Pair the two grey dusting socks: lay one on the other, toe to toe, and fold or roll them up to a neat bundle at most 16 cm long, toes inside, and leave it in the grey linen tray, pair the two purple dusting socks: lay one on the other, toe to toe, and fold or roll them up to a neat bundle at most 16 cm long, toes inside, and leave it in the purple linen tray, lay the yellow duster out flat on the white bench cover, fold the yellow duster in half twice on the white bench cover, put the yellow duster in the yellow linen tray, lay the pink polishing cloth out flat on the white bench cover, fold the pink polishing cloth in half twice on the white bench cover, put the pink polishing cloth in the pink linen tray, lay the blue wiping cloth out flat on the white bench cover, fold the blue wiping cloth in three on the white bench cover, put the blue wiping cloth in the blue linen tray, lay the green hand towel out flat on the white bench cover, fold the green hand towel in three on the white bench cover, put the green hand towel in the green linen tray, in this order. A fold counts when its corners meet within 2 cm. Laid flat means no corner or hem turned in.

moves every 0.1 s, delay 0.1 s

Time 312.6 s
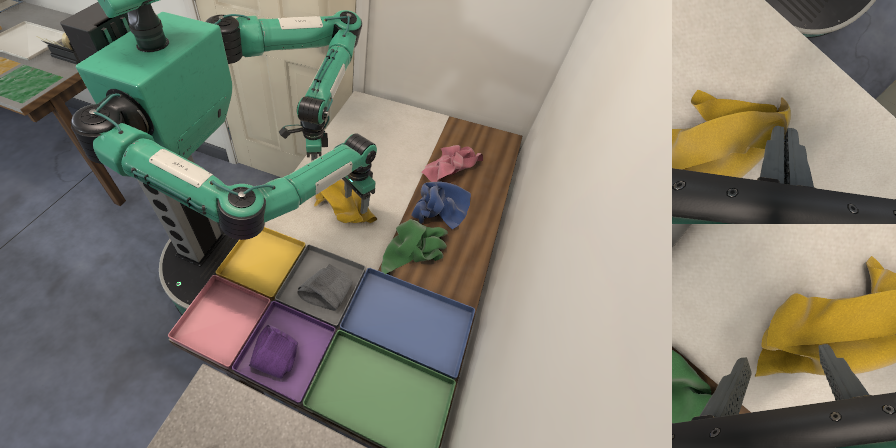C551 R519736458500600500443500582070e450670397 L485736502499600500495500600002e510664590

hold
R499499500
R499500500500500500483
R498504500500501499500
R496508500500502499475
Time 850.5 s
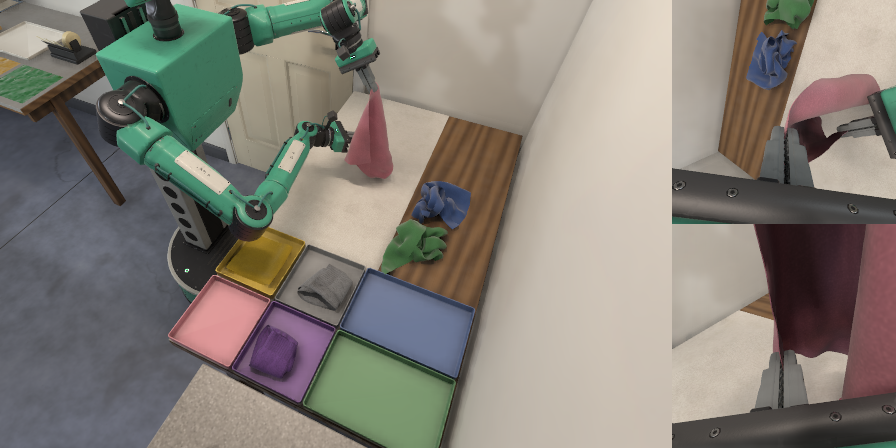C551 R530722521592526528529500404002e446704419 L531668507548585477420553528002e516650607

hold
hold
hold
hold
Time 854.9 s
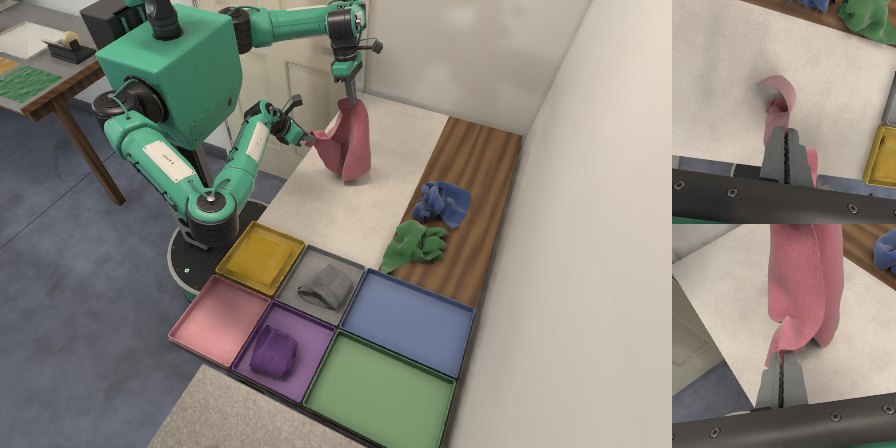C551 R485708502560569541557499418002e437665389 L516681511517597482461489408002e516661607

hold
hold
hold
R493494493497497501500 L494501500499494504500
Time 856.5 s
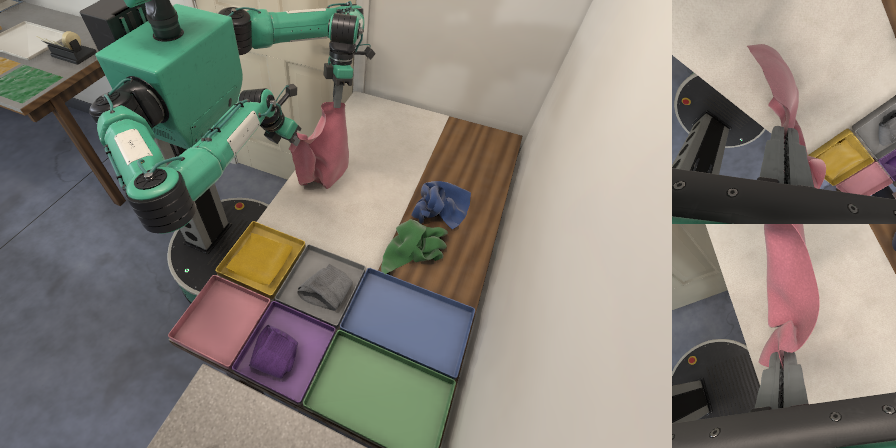C551 R473696484533587536581494441002e421639378 L503686513490597479527482405002e515666611

R495492487498496507500 L490502501501488508500
R495493487498496507500e494495498 L490501501501489507500
R496494488498496507500e495495498 L490501501501489507500
R496495488498496507500 L490501502501489507500
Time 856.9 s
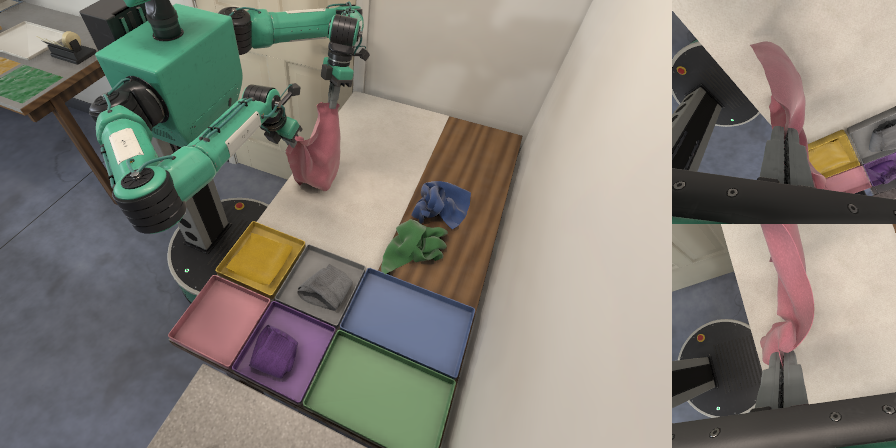C551 R472693478522591535585500447002e417637376 L499686514483596477544487411002e514667612

R497495489498496506500 L491501502502490507500
R497494490498497506500 L492501501502490506500
R497495490498497506500 L492501501501490506500
R496495490498496506500 L492500501501491506500
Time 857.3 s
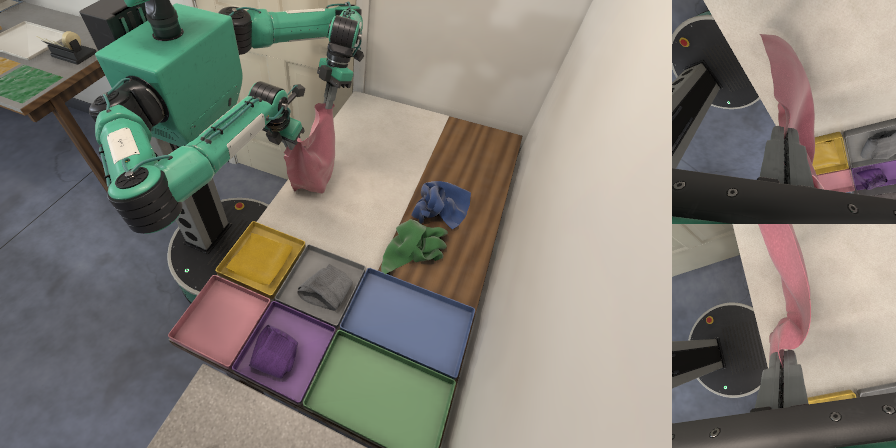C551 R471691474512593534587506451002e416636376 L496687514477595477558494419002e513668614

R497495491499496506500 L492500501501491506500
R498495491499497506500 L493500501501491506500
R498496491498497506500 L493500501501491506500
R498495492498497505500 L493500500501492505500
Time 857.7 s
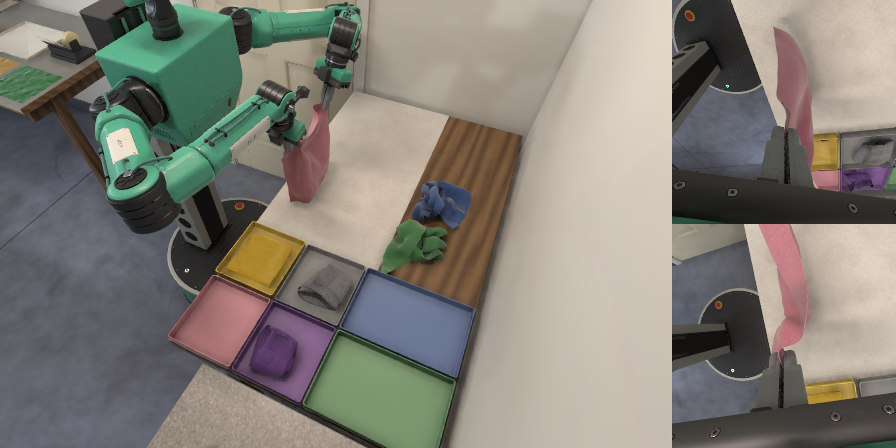C551 R470689469502595532589513455002e415636376 L493688515472593475568501427002e512669616

R498495493499497505500 L493500500501492504500
hold
R498499498 L498499500500498501500
hold
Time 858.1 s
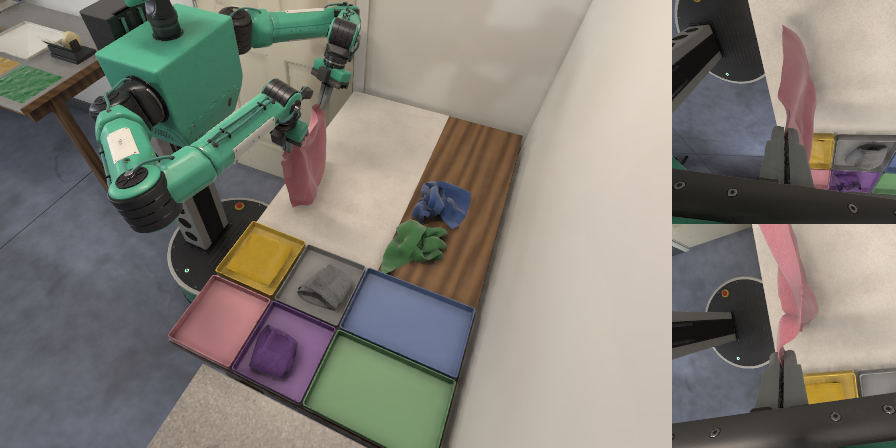C551 R470688467496595531589518458002e416636376 L492688515470591473574505433002e511669617

hold
hold
hold
hold
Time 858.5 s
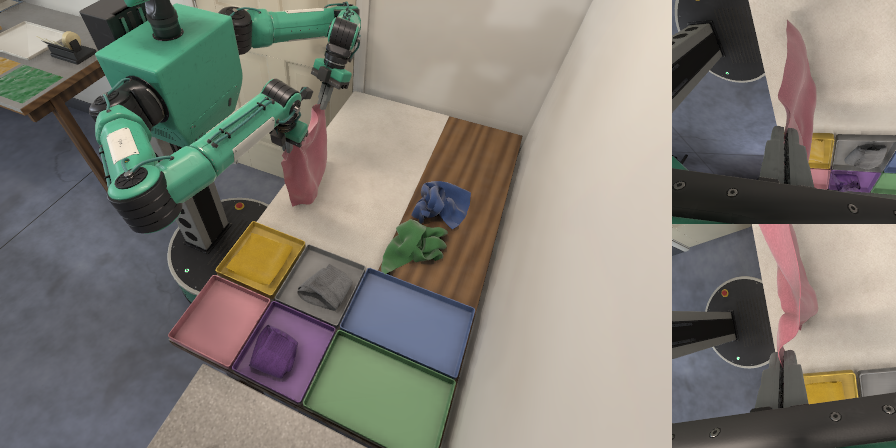C551 R470688467496595531589517458002e416636376 L492688515470591473575505434002e511669617

R499500501
hold
hold
R499499500
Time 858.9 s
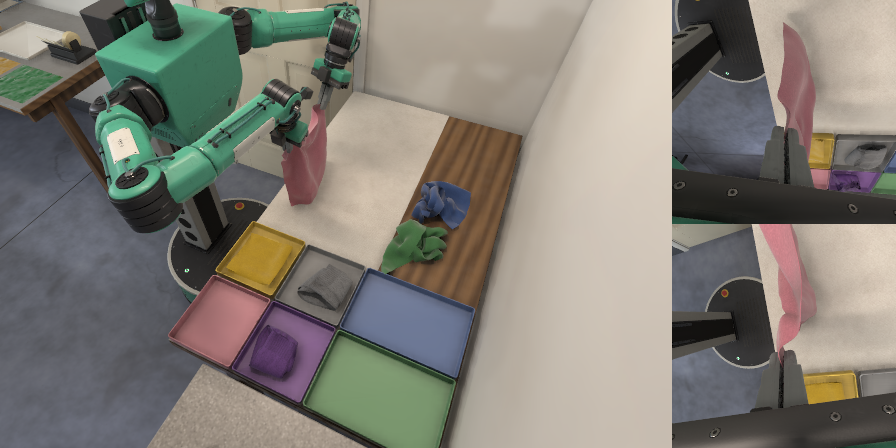C551 R470688467496595531589517458002e416636376 L492688515470591473575505434002e511669617

hold
hold
hold
hold
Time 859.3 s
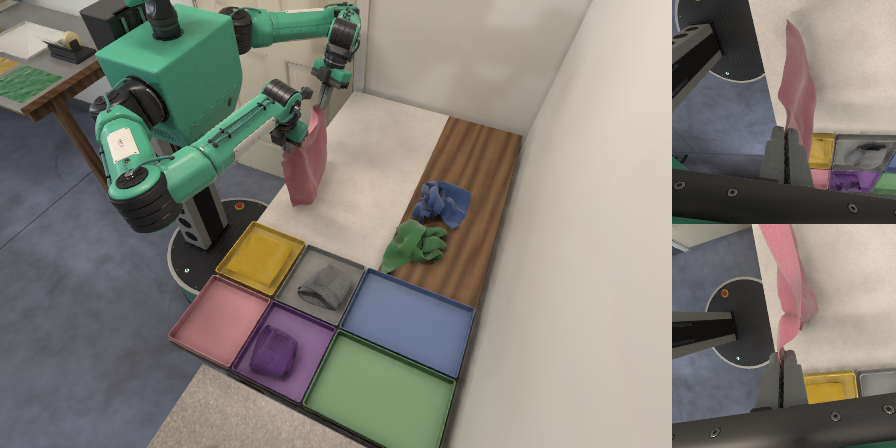C551 R470688467496595531589517458002e416636376 L492688515470591473575505434002e511669617

hold
hold
hold
hold
hold
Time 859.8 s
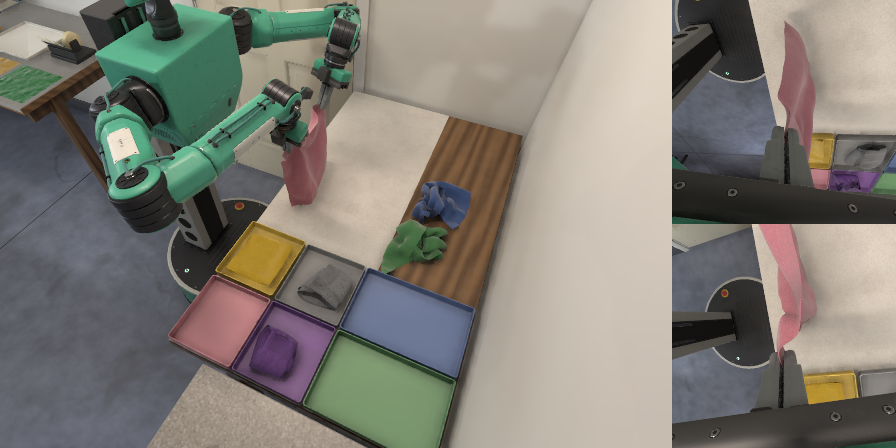C551 R470688467496595531589517458002e416636376 L492688515470591473575505434002e511669617

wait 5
L498499501
R497499498 L498499502
R495498496 L499498504
R494497494 L499497504
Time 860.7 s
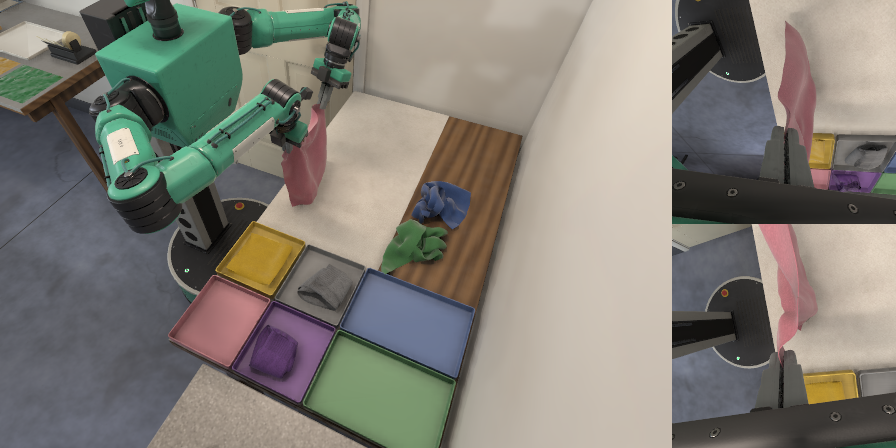C551 R469688467496595531589517458002e416636376 L492688515470591473575505434002e511669617

R495497494 L499497504
R496498496
hold
hold
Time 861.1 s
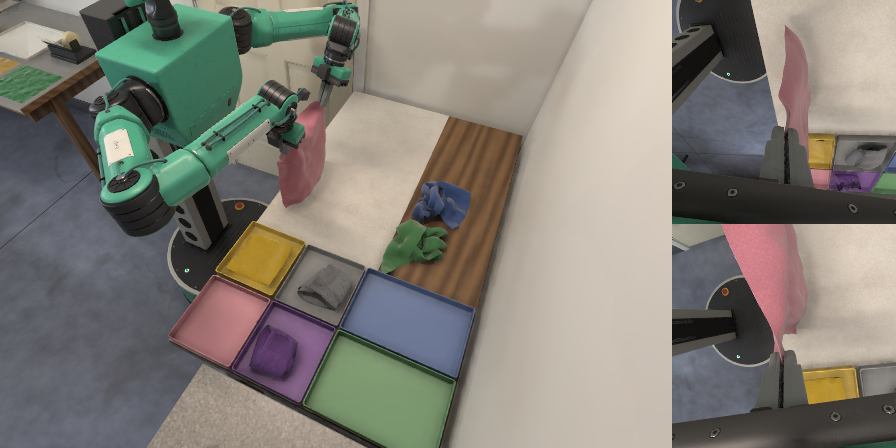C551 R468687465496595531589517458002e413636374 L492687516470591473575505434002e511669619

hold
hold
hold
B495500500
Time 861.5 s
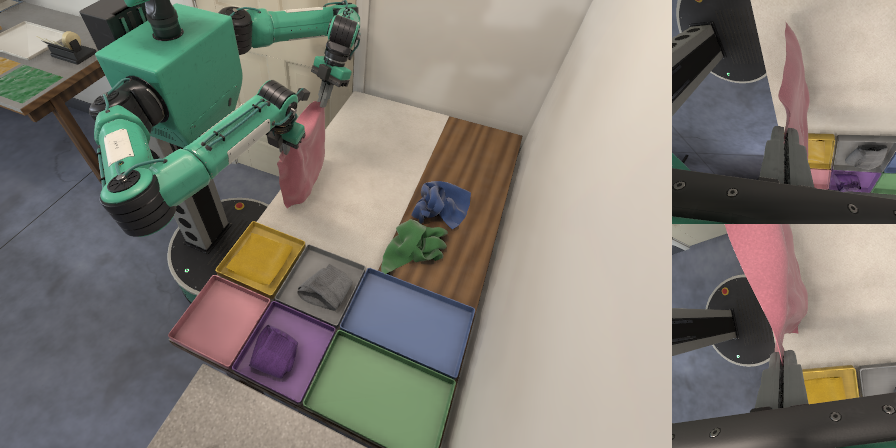C551 R468687465496595531589517458002e413636374 L492687516470591473575505434002e511669619

B482502500
B466504499
B456505499
B453505500
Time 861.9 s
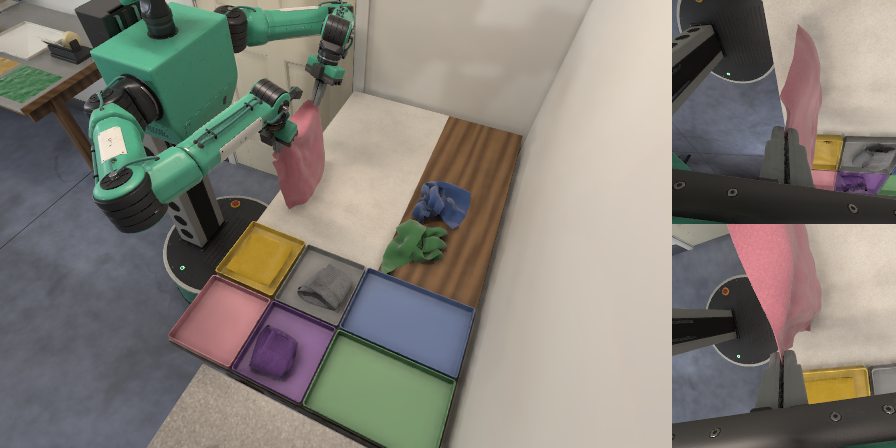C551 R460687469496595531589518458002e407636378 L484688521469591473574506433002e505669622

B459504500
B473503500
hold
hold
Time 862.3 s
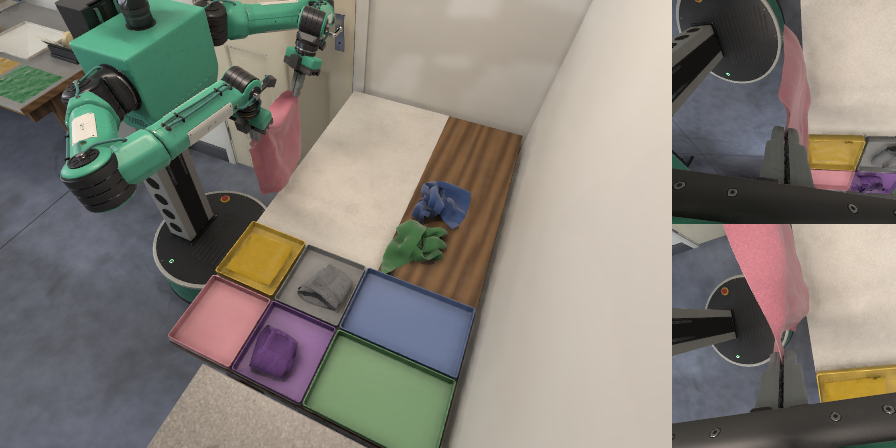C551 R446687478496595531589517458002e393636387 L471687529470591473575505434002e490669631

hold
hold
hold
hold
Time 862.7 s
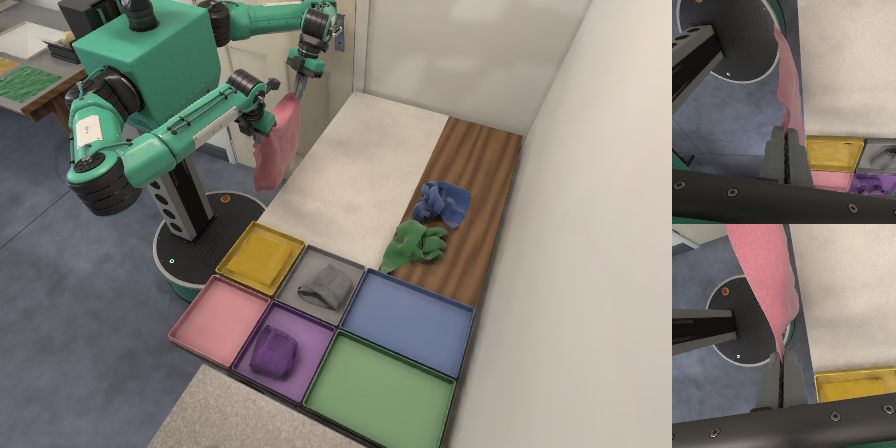C551 R448687477496595531589518458002e393636387 L472687529469591473575505434002e491669631

hold
hold
hold
hold
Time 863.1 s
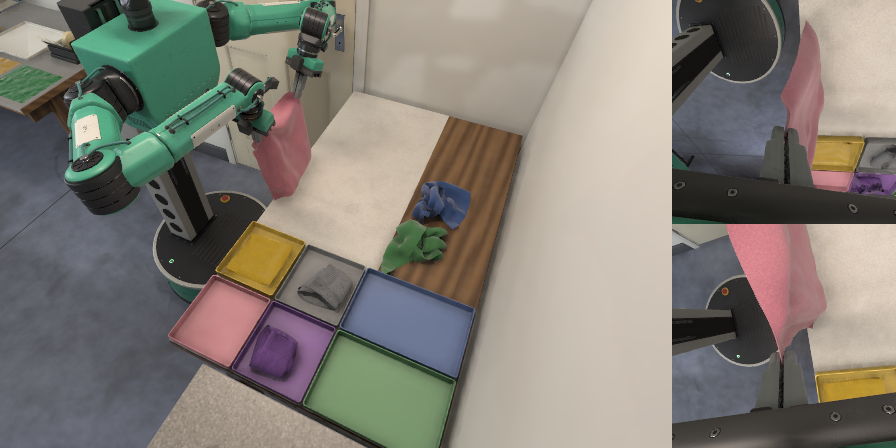C551 R448687477496595531589518458002e393636387 L472687529469591473575505434002e490669631

hold
hold
R499499500
L499499500
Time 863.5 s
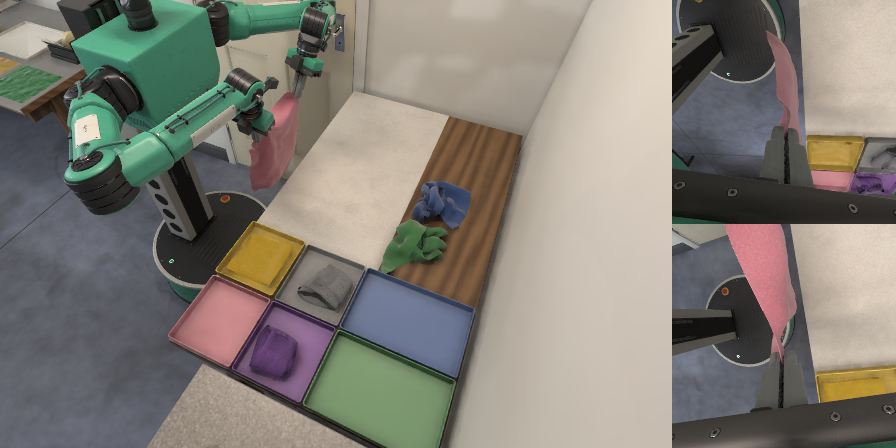C551 R447687477496595531589517458002e393636387 L472687529470591473575505434002e491669631

hold
hold
hold
hold
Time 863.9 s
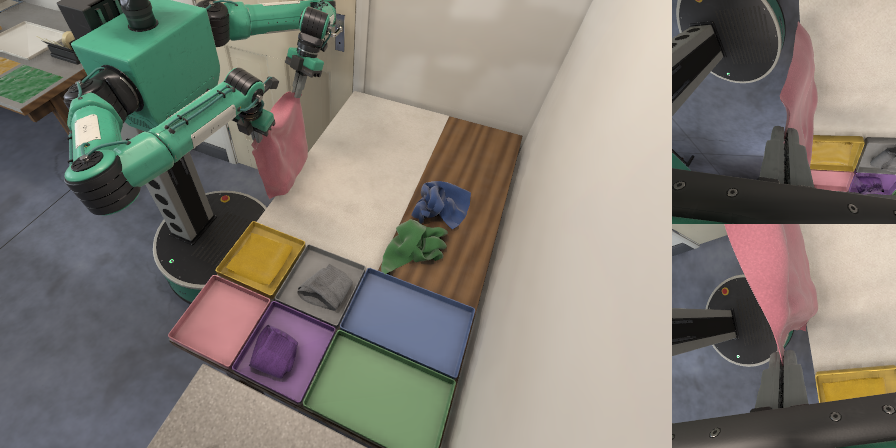C551 R447687477496595531589517458002e393636387 L471687529470591473575505434002e491669631

hold
hold
hold
hold
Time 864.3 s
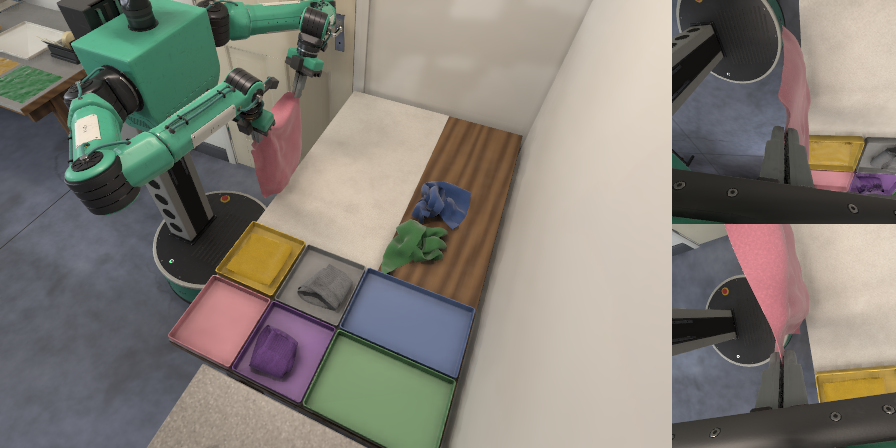C551 R447687477496595531589517458002e393636387 L472687529470591473575505434002e491669631

hold
hold
hold
hold
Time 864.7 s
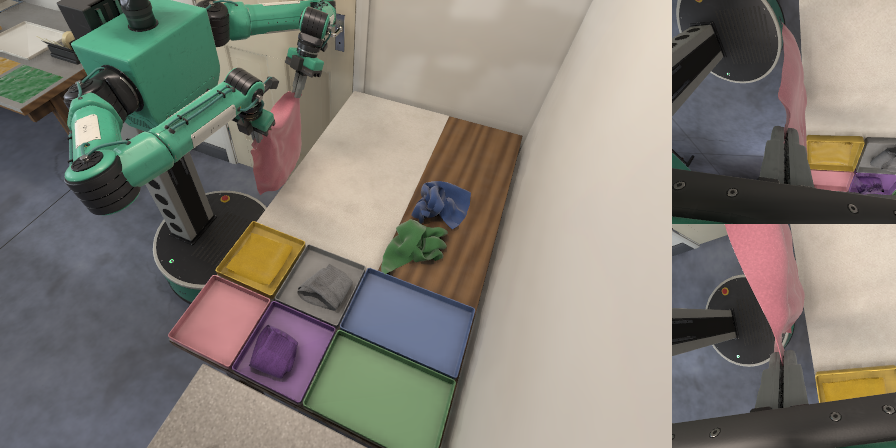C551 R447687477496595531589517458002e393636387 L471687529470591473575505434002e491669631

hold
hold
hold
hold
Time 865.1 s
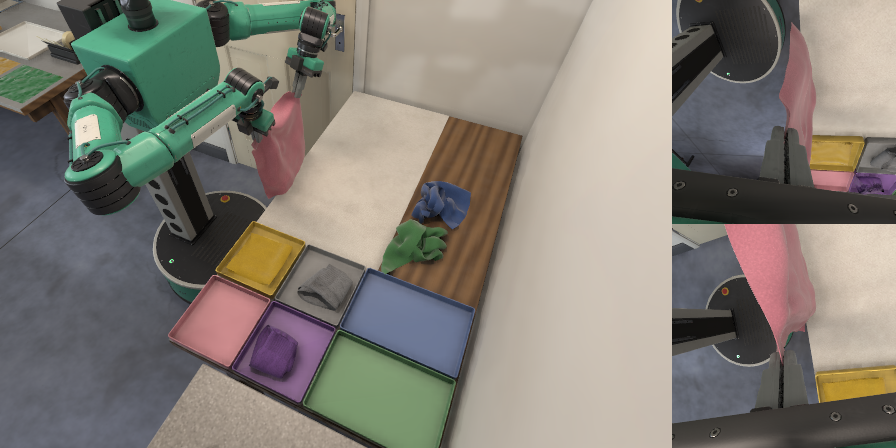C551 R447687477496595531589517458002e393636387 L471687529470591473575505434002e491669631

hold
hold
hold
hold
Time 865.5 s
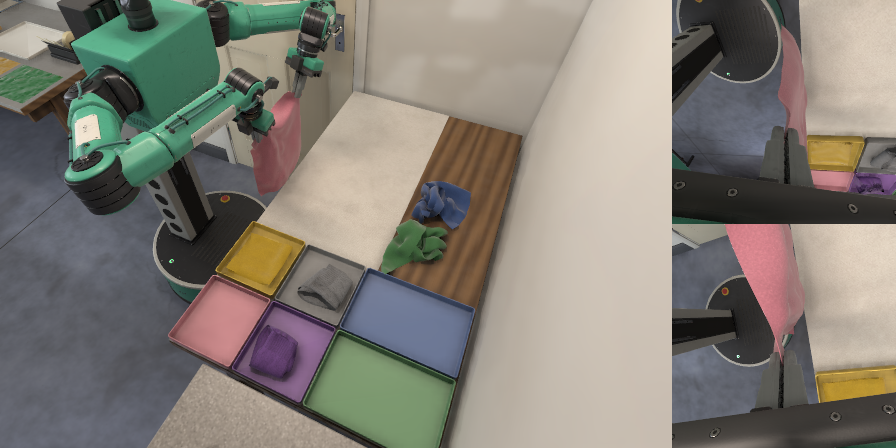C551 R447687477496595531589517458002e393636387 L471687529470591473575505434002e491669631

hold
hold
hold
hold
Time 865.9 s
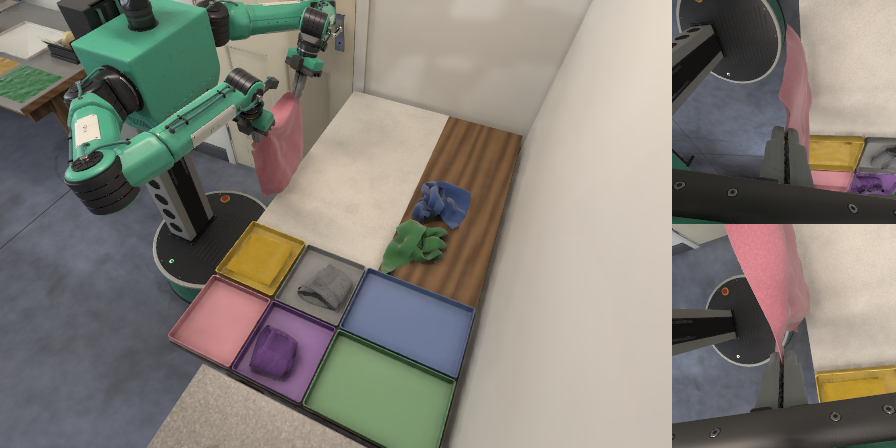C551 R447687477496595531589517458002e393636387 L471687529470591473575505434002e491669631

hold
hold
hold
hold
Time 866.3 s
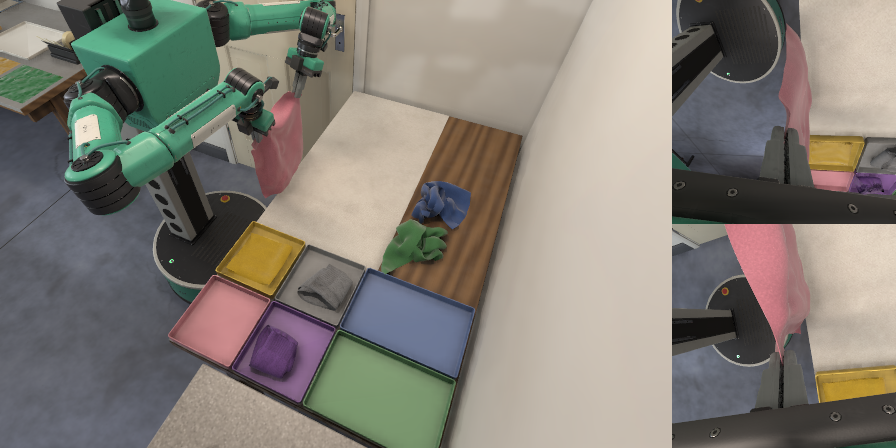C551 R447687477496595531589517458002e393636387 L471687529470591473575505434002e491669631

hold
hold
hold
hold
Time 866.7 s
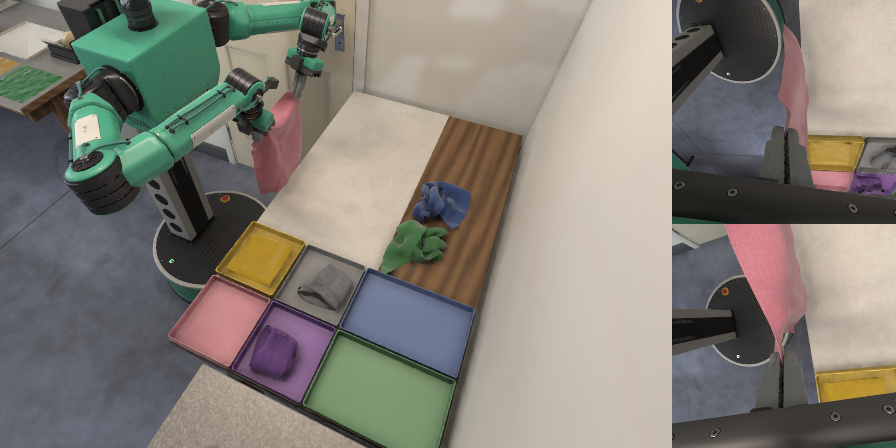C551 R447687477496595531589517458002e393636387 L471687529470591473575505434002e491669631

hold
hold
hold
hold
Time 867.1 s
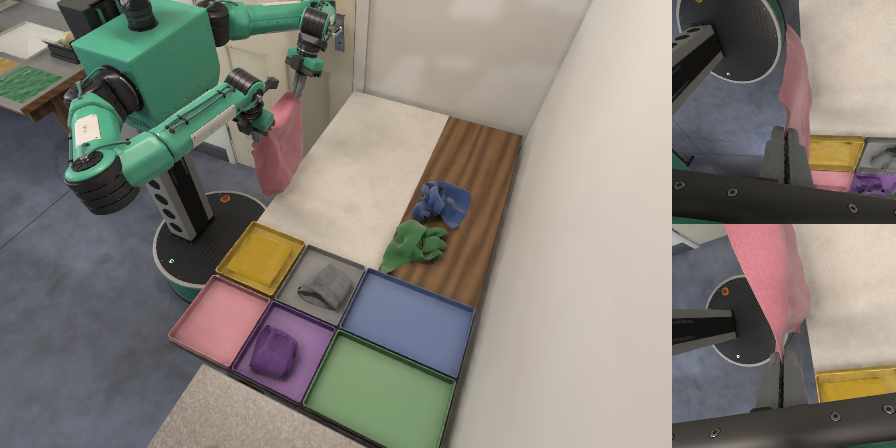C551 R447687477496595531589517458002e393636387 L471687529470591473575505434002e491669631

hold
hold
hold
hold
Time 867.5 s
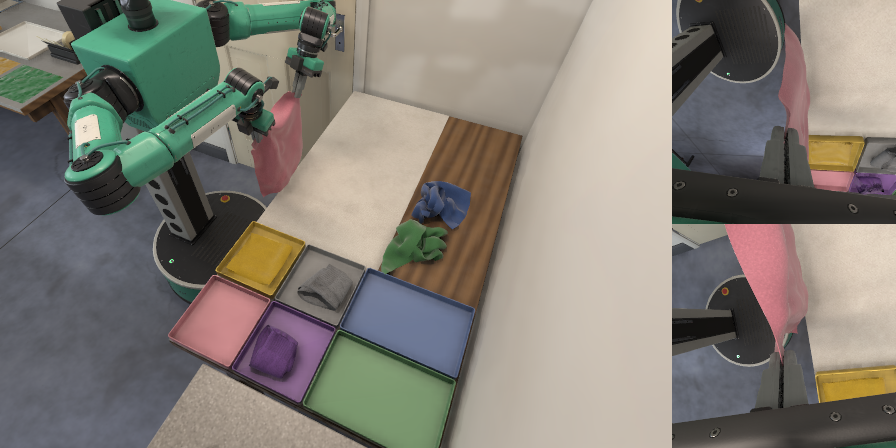C551 R447687477496595531589517458002e393636387 L471687529470591473575505434002e491669631

hold
hold
R496501500499500500500 L497501500
R494502499 L495502500501499500500
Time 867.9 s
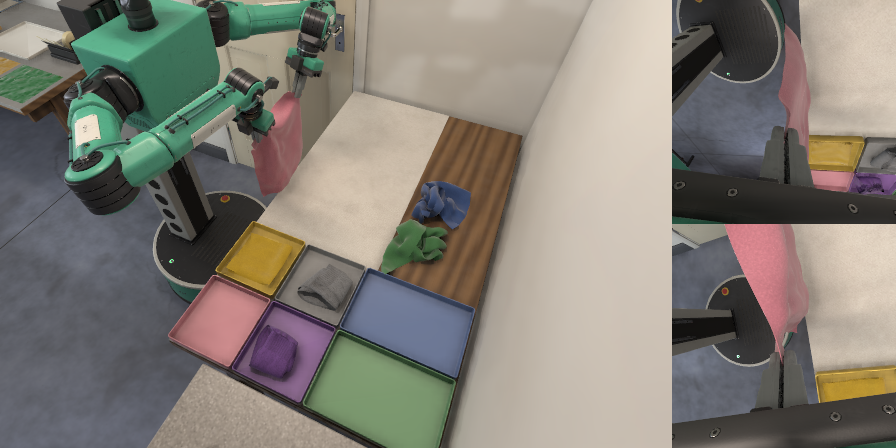C551 R447687477496595531589517458002e393636387 L471687529470591473575505434002e491669631

R493502499498499501500 L493503500502498500500
R493503499498499501500 L493503500
R493504499497499501500 L492504500501498500500
R493504499497500501500 L492505500502498500500
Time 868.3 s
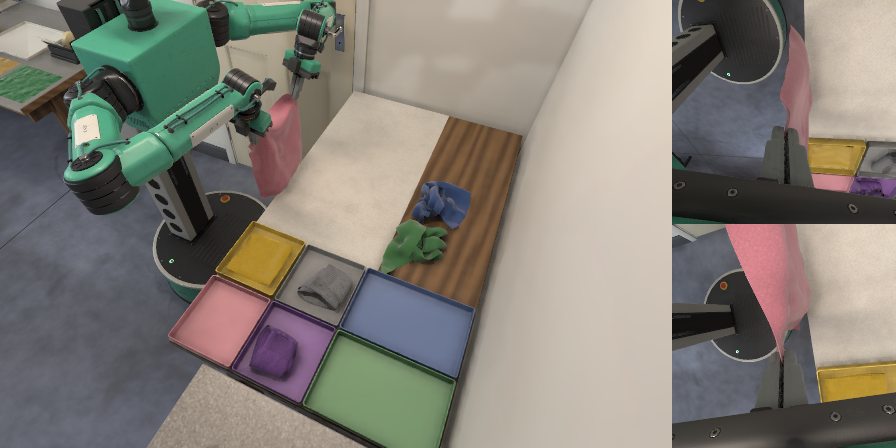C551 R445689477495596528589517458002e392636387 L469689529470592474576506435002e491669631

R492505499497500502500 L492506500502498500500
R491506499498499502500 L493507500502499500500
R492508498498499502500 L493508500502498501500
R492510498 L492510499
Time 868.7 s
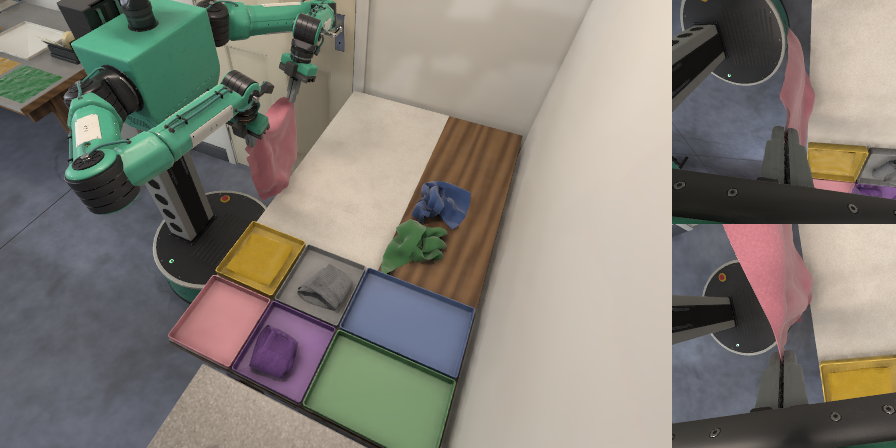C551 R442691476492597524589518458002e393636387 L467692529470592476577508437002e491670630

R492512498500500502500 L492512499501498502500
R492514497501500502500 L493513499502499503500
R493515497501500503500 L494515498502499503500
R496516496 L496516497502499502500
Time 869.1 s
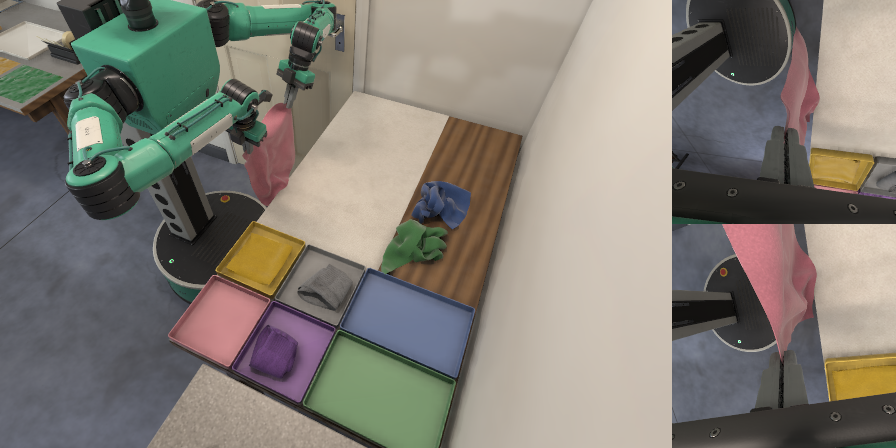C551 R439698475489596524588521458002e392640385 L464698528467592478578513439002e491673629

R499517496501500502500e500508499 L499516496502498502500
R501517496501500503500 L502515495502498503500
R505514496501500503500 L505515495501499503500
R509513494501500502500 L510514494501499502500
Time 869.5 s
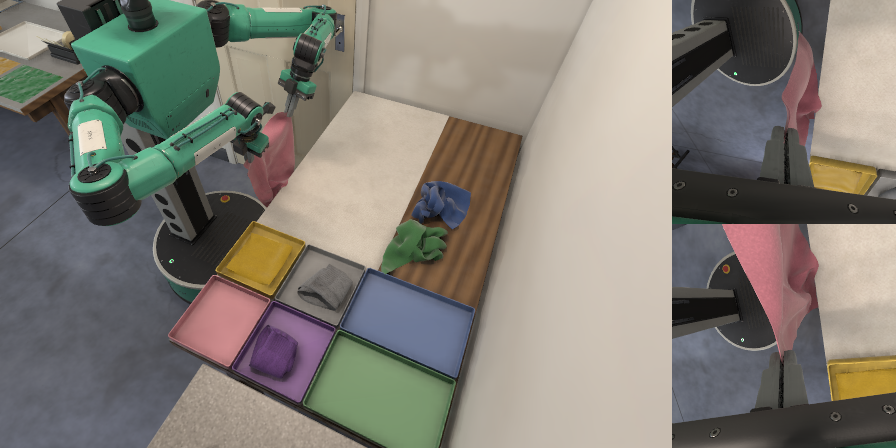C551 R439704473486596525588524458002e392642385 L464704526465591479579517441002e491676628

R514512493501500502500 L515511493501498502500
R517511492501500502500 L517509492502498502500
R520510490501500502500 L521509491502499502500
R523510488501500501500 L523510489502499502500
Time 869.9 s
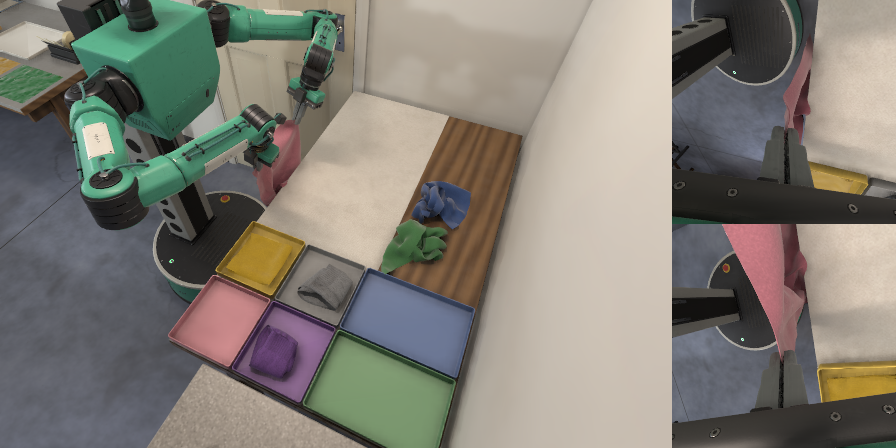C551 R446709470482595527587528459002e394646386 L471709523462590480580521443002e491678626

R525511487501500502500e511507505 L525511488501498502500
R526513488501500502500e513507507 L526513487501498502500
R528514488501500502500e515509508 L528514488502498502500e505505484
R530515487e516512509 L529516488502499502500e505505482
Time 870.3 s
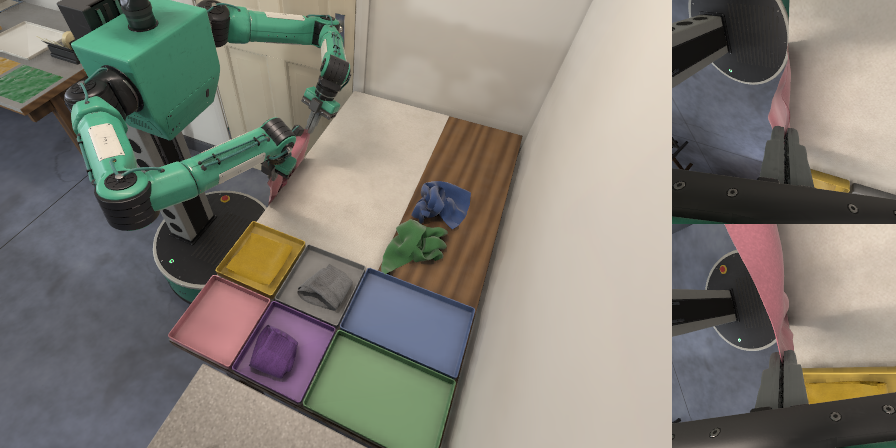C551 R457715465479594529586531459002e399649388 L482715518459589481580526446002e493681620

R531514486501500501500e517510510 L530515486501499502500e505503480
R530517485501500502500 L530517485501498502500
R529518485 L531516485502498502500
R528518486501500501500 L530516486
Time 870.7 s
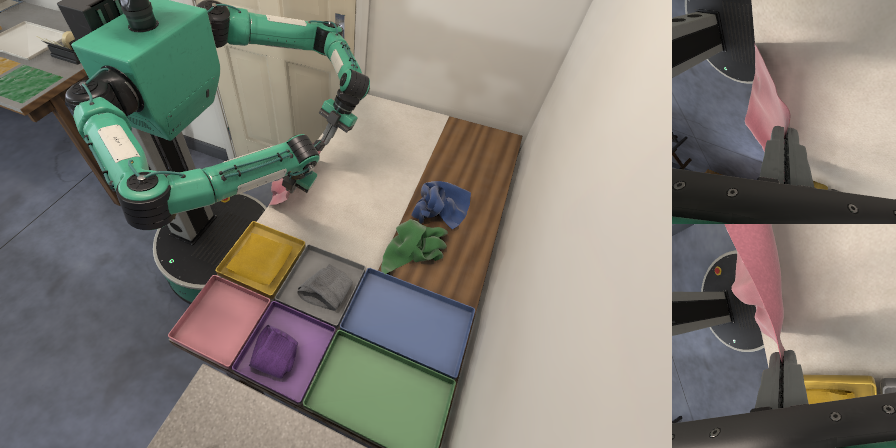C551 R470721459476592530585535460002e405654392 L495722512456588482580530448002e495683612

R527517487501500502500 L528517486501499501500
R526516488e519512516 L525517487502498502500
R525516489500500501500e519508517 L524516488502498502500
R524516489500500501500 L524516489501499501500
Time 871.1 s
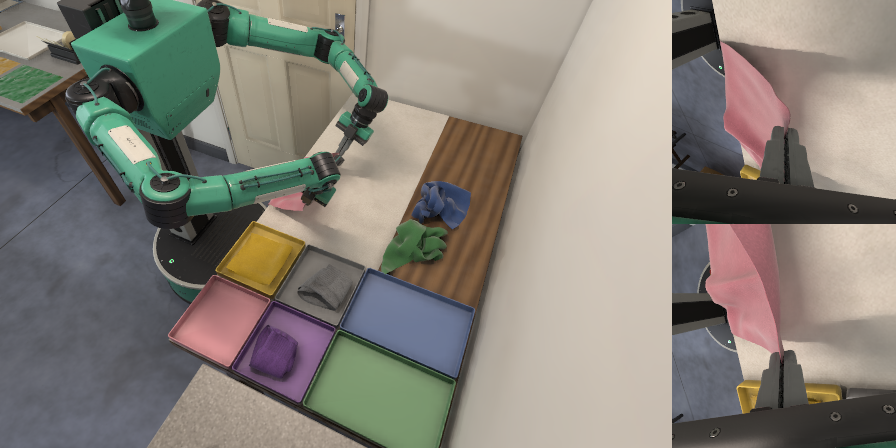C551 R484730453474591532584538461002e414660399 L509730506453587484580534450002e497684600

R522516489500500501500 L522516490501499501500
R521513489500500501500 L521514489501499501500
R519513490 L520512490501499501500
R518512491501501501500 L518511491501499500500
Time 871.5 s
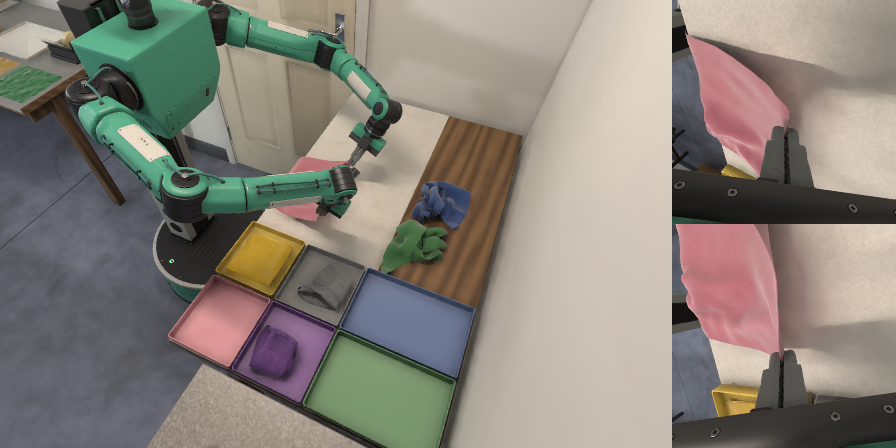C551 R492735449472590532583540461002e419664404 L517736502451586485579537452002e497686592

R517512492 L516511492501498500500
R515511493 L515511492501498500500
R514510494500500500500 L514510493501499501500
R513510494500500501500 L513508493
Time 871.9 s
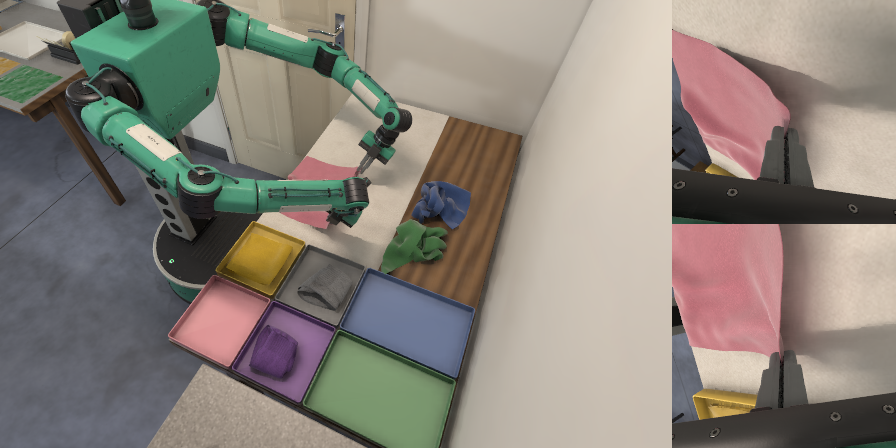C551 R499741445471590533582541461002e425669411 L524741498450585485580539454002e497687583

R512508494 L512508493501499500500
R510506495 L510507495501499500500
R505503497 L505504497
hold
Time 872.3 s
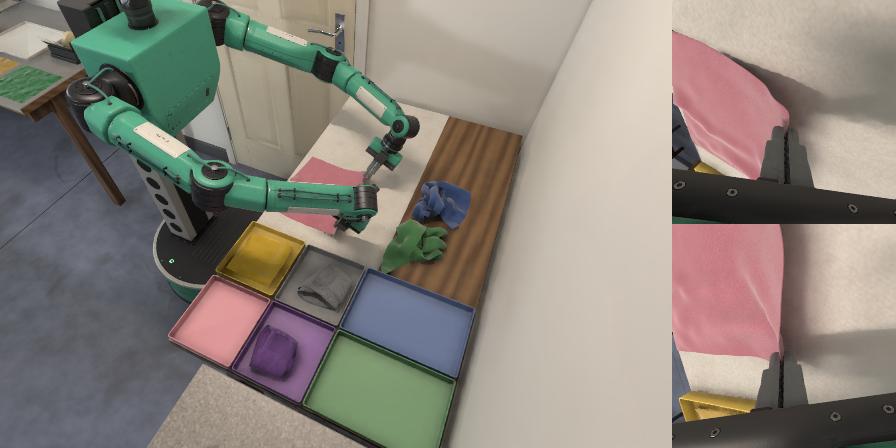C551 R505744443470589533582542461002e430672419 L530745496449585486580540455002e496687574

R499499500
hold
hold
hold
hold
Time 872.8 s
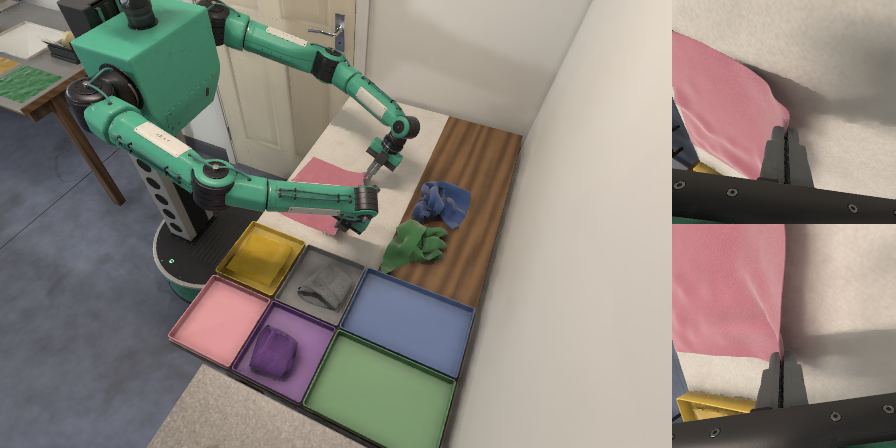C551 R505745443470590533582542461002e430672419 L530745496450585486580540455002e496687574

L499498501
R498498501
L499499501
hold
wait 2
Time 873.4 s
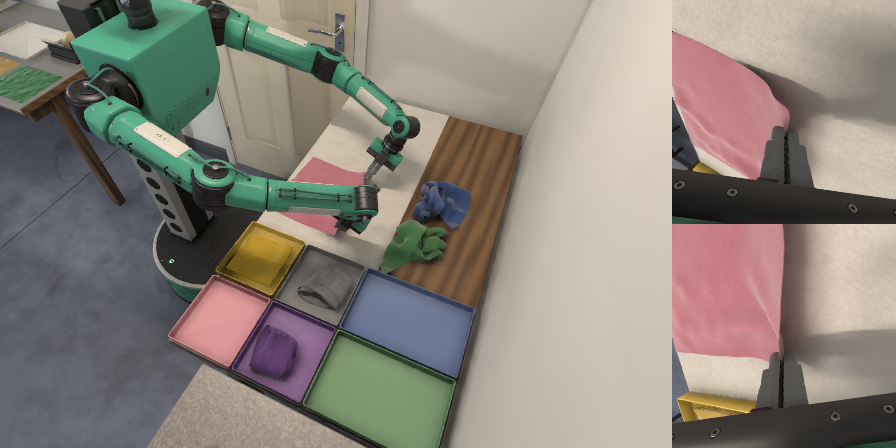C551 R505744443470590533582542461002e430672419 L530745496450585486580540455002e496687574

R499500500501500500500 L500500501500497502500
R500501500 L501501500500493504500
R500503499502501500500 L501503500500489506500
R501503499 L502503500500488506500
R501503497502501500500 L503503501500486507500
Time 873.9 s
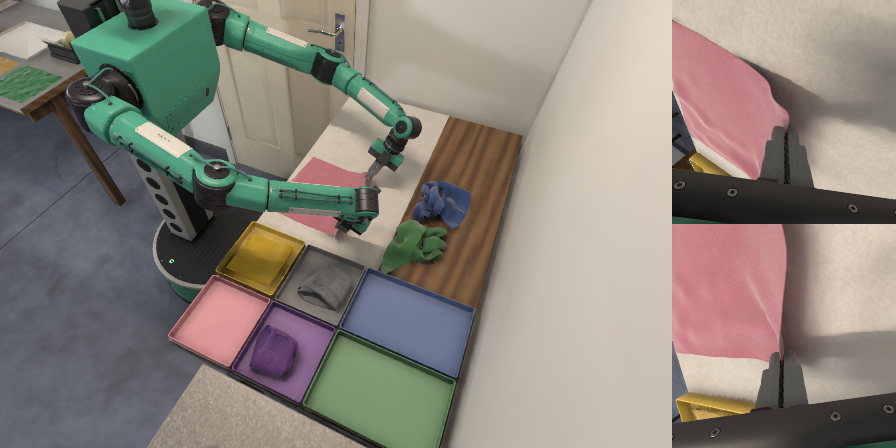C551 R505746442470589535582543461002e431674420 L530746496446582480582545464002e496689574

R501503498502501500500 L502503500500485507500
R501504498502501499500 L502505501500486507500
R501504499502501499500 L501504500499487507500
R501503499 L501503500499488506500
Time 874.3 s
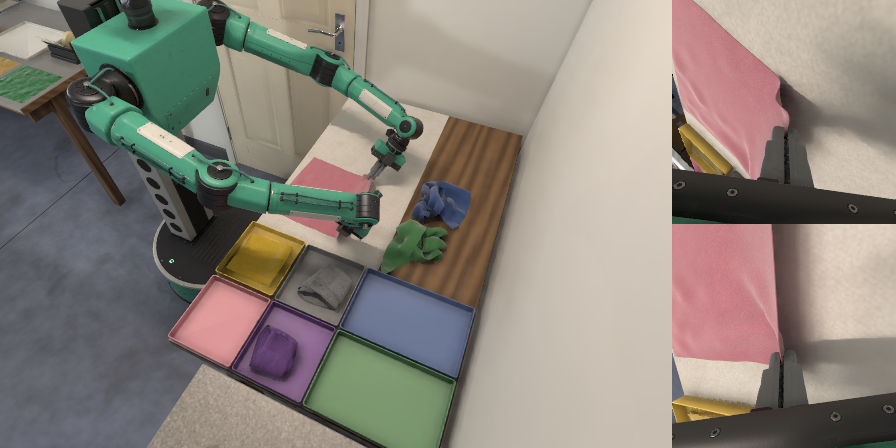C551 R507747441472588538582543461002e431676422 L532748496443576469582554481002e494692576

R500502499501500500500 L501502501500491504500
R499500500501500500500 L500500501500495502500
L499499501500498501500
hold
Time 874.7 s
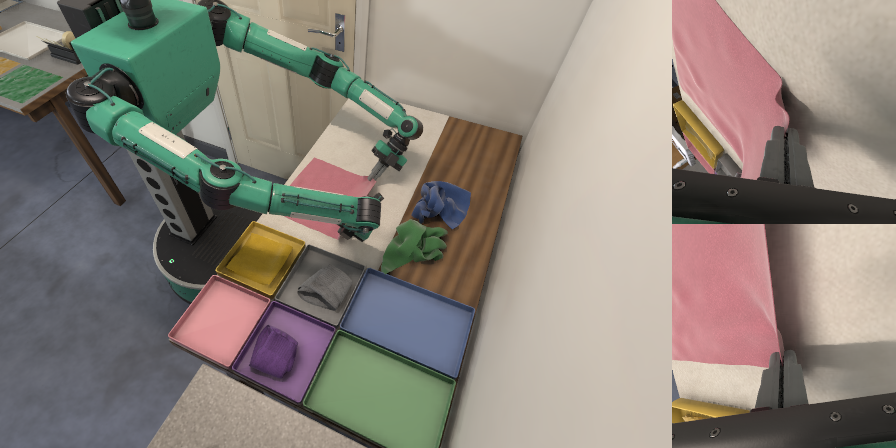C551 R507749441472587540581544462002e432677424 L533749496443573462581558489002e494693577

L498498500
hold
hold
hold
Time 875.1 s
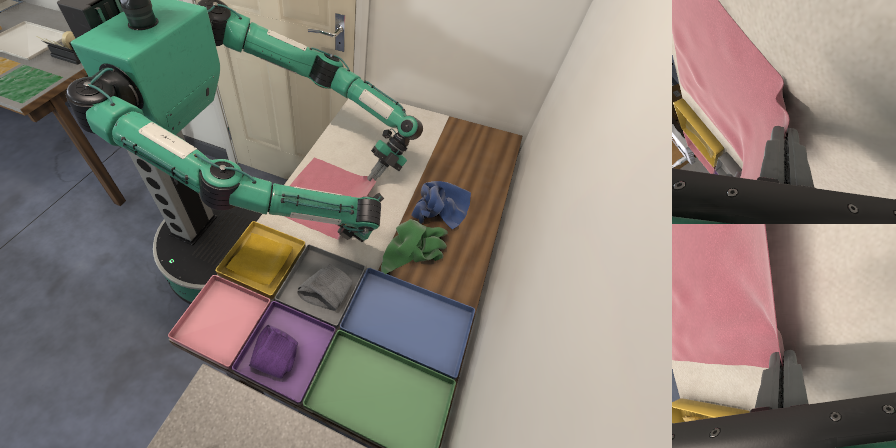C551 R507749441472587540581544462002e432677424 L533749496443573462581558490002e494693577

hold
R497498500
hold
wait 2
R499498500500500500514 L499499500500500500510
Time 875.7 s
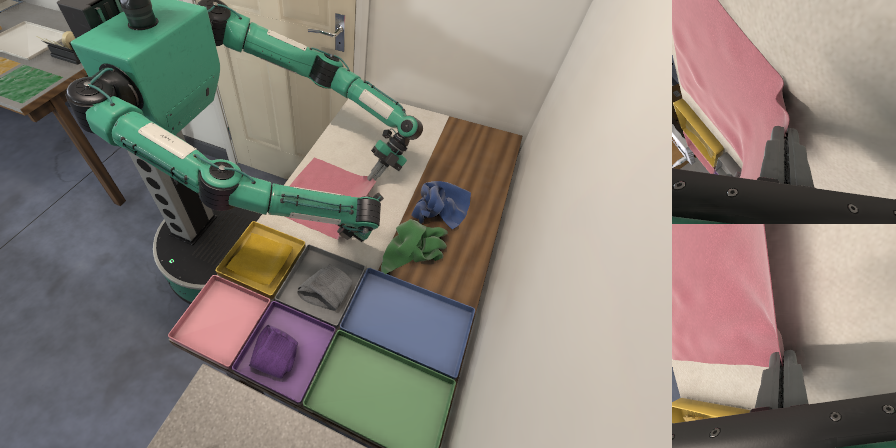C551 R507748441472587540581544462002e432676424 L533749496443573462581558490002e494693577

R499498500500500500526 L500498500500500500526
R500497500 L501497500
R501496499500500499514 L502496500500500500514
R502496497499500498500 L504496500499500498500
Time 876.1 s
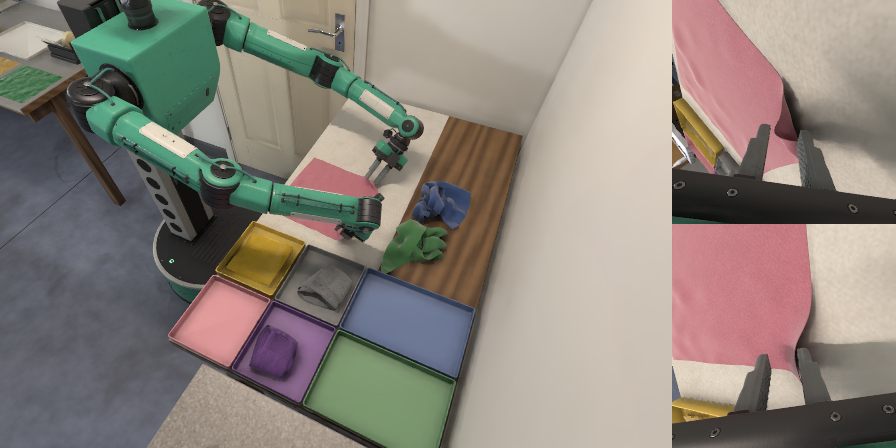C551 R508748441472587540581544462042e433676425 L534748496443572462581558489043e494693576

R503496495498500496504 L507496500498500496503
R505497493497500494500 L510496500497500494500
R507496491496500492500 L513495500497500492500
R509495490496500490500 L515494499499501488500
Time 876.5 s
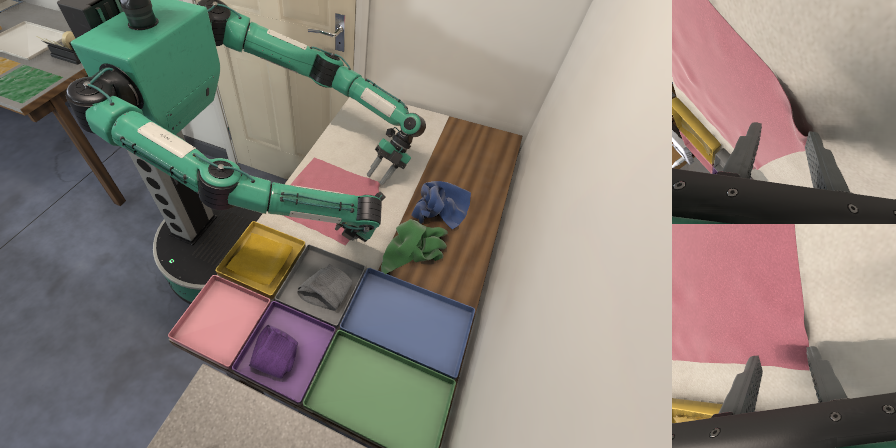C551 R510747438477590537584537460046e432675423 L537747496447575460584553488046e495692576

R511492490495500489500 L515491499502502486500
R510485491495500488500 L513485498504503484500
R507477494494500488500e489482480 L510477498504502483500e507481510
R502470497494500488500e485477476 L502470500503502483500
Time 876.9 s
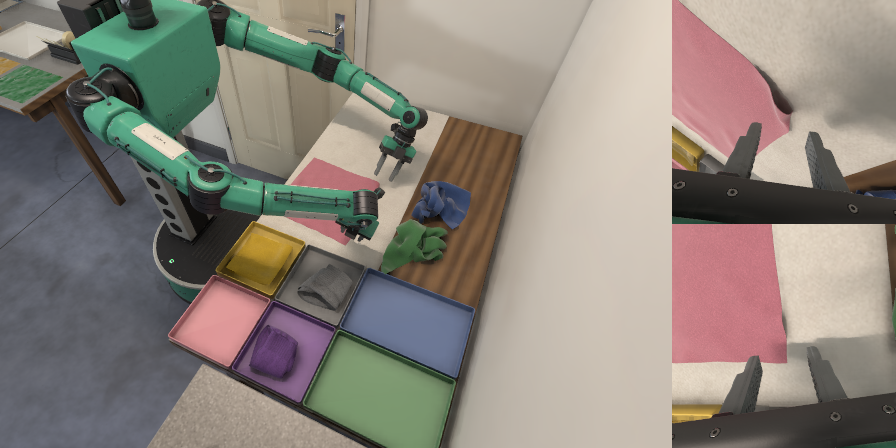C551 R515743434492595530589521458046e428672417 L544743495462585463593535486046e496688578

R497468502495500489500e484478477 L496467503503501485500
R496477502497500493500 L495477503502501491500
R498491501
L499501500500500500500
